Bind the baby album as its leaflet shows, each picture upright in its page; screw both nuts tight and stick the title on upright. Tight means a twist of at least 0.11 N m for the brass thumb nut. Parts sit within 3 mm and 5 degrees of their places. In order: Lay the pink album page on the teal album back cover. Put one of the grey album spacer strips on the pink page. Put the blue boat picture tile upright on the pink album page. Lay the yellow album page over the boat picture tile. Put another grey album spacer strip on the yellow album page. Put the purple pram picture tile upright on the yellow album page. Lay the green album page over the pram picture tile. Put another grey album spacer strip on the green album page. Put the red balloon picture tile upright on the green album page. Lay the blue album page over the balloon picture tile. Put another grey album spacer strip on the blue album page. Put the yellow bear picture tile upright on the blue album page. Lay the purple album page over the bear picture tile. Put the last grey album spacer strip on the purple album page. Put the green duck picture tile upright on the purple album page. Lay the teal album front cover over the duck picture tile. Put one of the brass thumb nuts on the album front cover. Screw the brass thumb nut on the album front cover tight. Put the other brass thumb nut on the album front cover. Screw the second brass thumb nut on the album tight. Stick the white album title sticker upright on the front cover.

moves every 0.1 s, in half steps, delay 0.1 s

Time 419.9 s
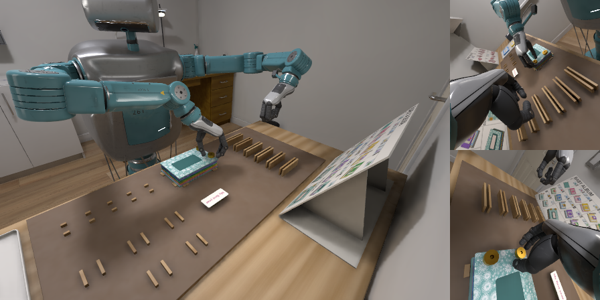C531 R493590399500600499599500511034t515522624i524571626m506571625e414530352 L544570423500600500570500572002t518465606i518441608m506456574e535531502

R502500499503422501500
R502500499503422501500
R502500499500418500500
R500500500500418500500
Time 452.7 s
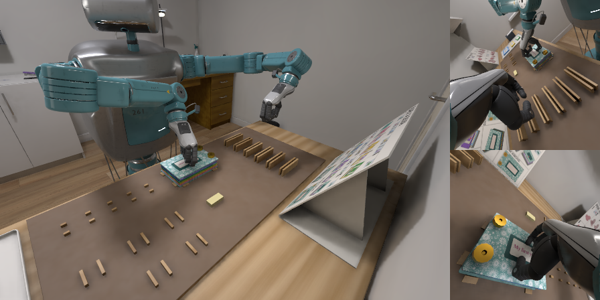C531 R474595392494600497547500412018t517523606i517568607m506543568e424528359 L544570424500600500570500572002t518465606i518441608m506456574e535531502

Rt500499500i500501500
Rt500498500i500502500
Rt500497500i500503500
Rt499496500i500504500
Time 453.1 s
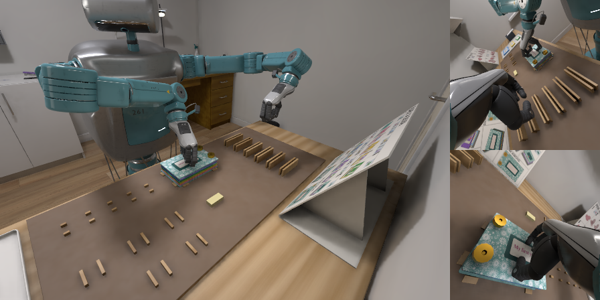C531 R474595392494600497547500412019t517522606i517569607m506543568e424528359 L544570423500600500570500572002t518465606i518441608m506456574e535531502

Rt498493501i499508500m500500502
Rt499496501i498508501m500500504
Ri498508500m500500505
hold
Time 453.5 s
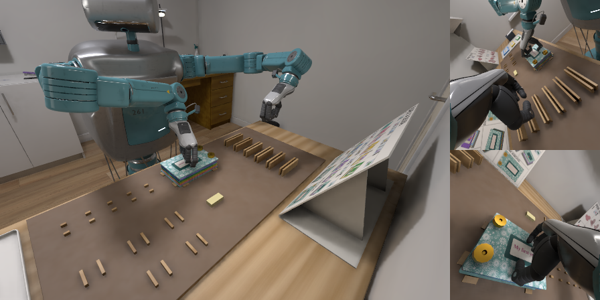C531 R474595392494600497547500412028t515516607i516576607m506543571e424528359 L544570424500600500570500572002t518465606i518441608m506456574e535531502

Ri499504500m500500502
Rm500500501
Ri499501501
Ri500500501
Ri500499501
Ri500498501
hold
R500500500
R498496501i500498500
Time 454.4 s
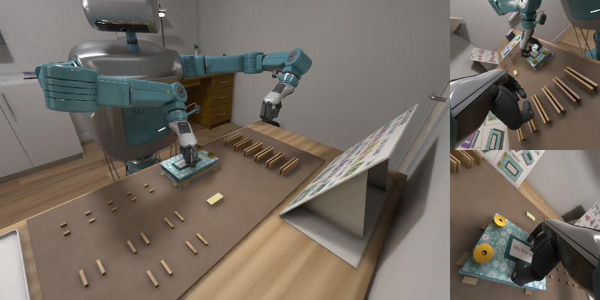C531 R474595392494600497547500412030t516516607i516579608m506543574e424528359 L544570423500600500570500572002t518465606i518441608m506456574e535531502

R498490501i500498500
R500484500
R502486499
hold
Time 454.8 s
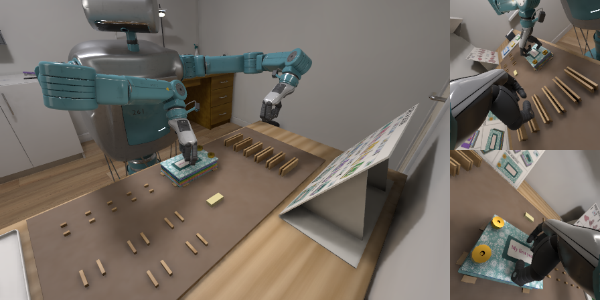C531 R474593392494600497547500412029t516516607i516577608m506543574e423527359 L544570423500600500570500572002t518465606i518441608m506456574e535531502

R500498500
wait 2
Rt501505500i501495500
hold
Ri501495500
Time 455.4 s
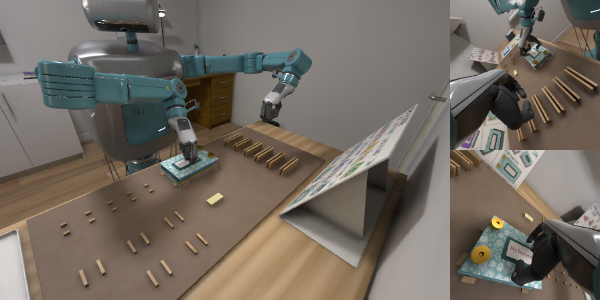C531 R474592392494600497547500412028t516517607i516576608m506543574e423526359 L544570423500600500570500572002t518465606i518441608m506456574e535531502

Rt501503500i501495500
Ri500495500
Rt500502500i500495500
Ri500495500
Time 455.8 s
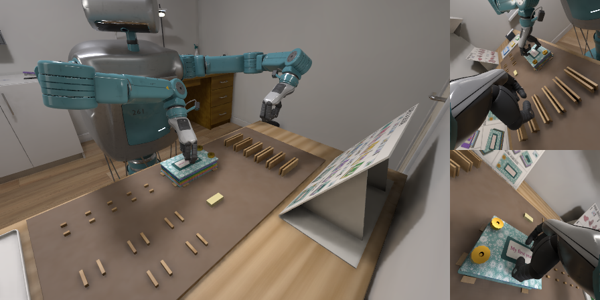C531 R474592392494600497547500412019t517522607i517569608m506543574e423526359 L544570423500600500570500572002t518465606i518441608m506456574e535531502

Rt500504500i501495500
Ri501495500
Rt501504500i501495500
Rt501504500i501495500
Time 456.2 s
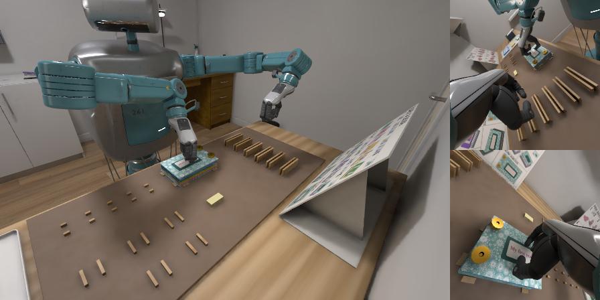C531 R474592392494600497547500412013t517525607i518564608m506543574e423526359 L544570423500600500570500572002t518465606i518441608m506456574e535531502

Rt500504500i500495500
Rt500504499
Rt500504499
Rt500504499
